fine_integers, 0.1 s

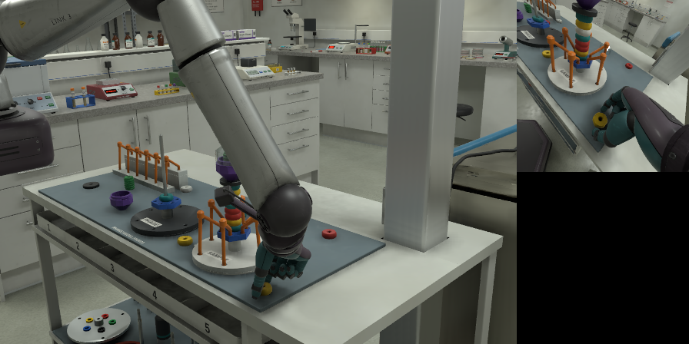R 377 -324 25, -14 31 -94, 91 40 0, 22, tips 15 21 124, 15 73 125, 6 43 74, -10 40 66, -22 40 59. Base. Camera -201 -950 486, 65 70 -29, 73 -68 -3
37701,-32411,2506,-15470,-23733,-2729,2240,1480,2072,12442,1524,7299,12532,631,4326,7383,-988,3989,6608,-2153,3954,5941,0,0,0

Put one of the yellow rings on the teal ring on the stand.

37744,-32438,2082,-15483,-23751,-2715,2372,1489,2034,12453,1515,7284,12538,607,4340,7424,-963,4002,6564,-2144,3962,5964,-8,10,-1
